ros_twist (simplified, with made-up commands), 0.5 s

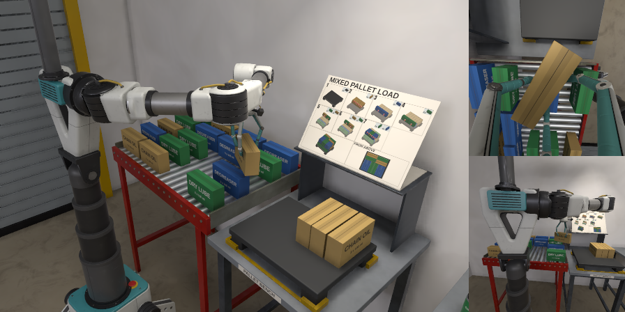R 493 -364 1035, 1 -1 -100, -81 59 -1, 77, tips 0 -40 203, 41 23 199, -41 23 200. Base. Camera -514 -1198 1674, 67 59 -46, 66 -75 0

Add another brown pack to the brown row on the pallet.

twist: {linear: {x: -0.055, y: -0.221, z: -0.028}, angular: {x: 0.00, y: 0.02, z: -0.61}}
gripper: {position: 0.062}
thumb: {thumb_x: 0.000, thumb_y: 0.000, thumb_z: 0.000}
index: {index_x: 0.000, index_y: 0.000, index_z: 0.000}
middle: {middle_x: 0.000, middle_y: 0.000, middle_z: 0.000}
cmd_vel: {linear: {x: 0.000, y: 0.000}, angular: {z: 0.000}}
